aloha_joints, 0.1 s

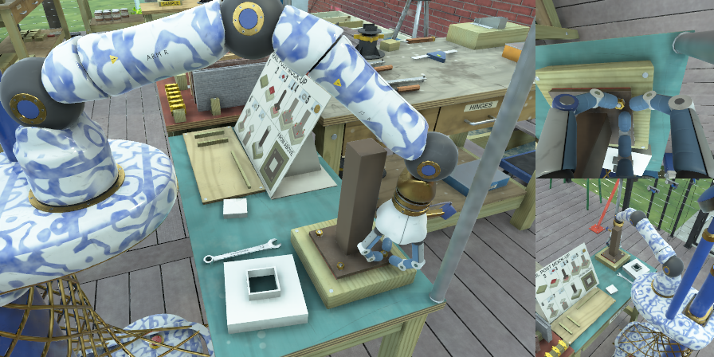R joints 14 68 -20 65 30 58 83, 588 -214 812, -3 13 -99, -57 -81 -9, 19, tips 0 -20 133, 13 8 132, -14 8 132. Torso joints 580. Base. Camera 223 -612 1349, 25 78 -57, 95 -32 -2
[0.249, 1.181, -0.354, 1.133, 0.528, 1.006, 1.454, 0.13, 0.000, -0.020, 0.133, 0.013, 0.008, 0.132, -0.014, 0.008, 0.132, 0.580, 0.000, 0.000, 0.000]

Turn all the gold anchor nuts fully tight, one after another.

[0.204, 1.194, -0.381, 1.114, 0.511, 0.985, 1.505, 0.11, 0.000, -0.015, 0.132, 0.014, 0.008, 0.133, -0.014, 0.008, 0.132, 0.580, 0.000, 0.000, -0.002]
